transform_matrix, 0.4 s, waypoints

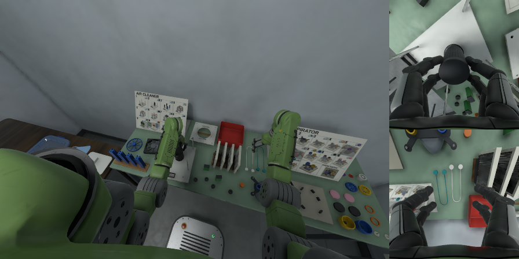R 579 -246 209, 0 0 -100, 0 100 0, 78, tips 18 -47 146, 18 47 147, -18 47 147, -18 -47 147. L 494 240 115, 0 0 -100, 87 -50 0, 40, tips 19 28 146, 18 -28 146, -18 -27 146, -18 27 146. Base. Head 16 52. Camera 107 21 882, 59 17 -79, 27 -96 0
right matrix: -1.000 0.000 -0.002 0.579 0.000 1.000 0.000 -0.246 0.002 0.000 -1.000 0.209; gripper: 0.078; thumb: 0.018 -0.047 0.146; index: 0.018 0.047 0.147; middle: -0.018 0.047 0.147; ring: -0.018 -0.047 0.147
left matrix: 0.501 0.865 0.002 0.494 0.865 -0.501 0.000 0.240 0.001 0.002 -1.000 0.115; gripper: 0.040; thumb: 0.019 0.028 0.146; index: 0.018 -0.028 0.146; middle: -0.018 -0.027 0.146; ring: -0.018 0.027 0.146
base: 0.000 0.000 0.000
head: 0.277 0.901

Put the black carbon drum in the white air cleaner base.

right matrix: -1.000 0.000 -0.002 0.579 0.000 1.000 0.000 -0.246 0.002 0.000 -1.000 0.210; index: 0.018 0.047 0.146; middle: -0.018 0.047 0.146; ring: -0.018 -0.047 0.146
left matrix: 0.501 0.865 0.002 0.494 0.865 -0.501 0.000 0.240 0.001 0.002 -1.000 0.116; gripper: 0.046; thumb: 0.019 0.032 0.146; index: 0.018 -0.032 0.146; middle: -0.018 -0.031 0.146; ring: -0.018 0.031 0.146
head: 0.275 0.901
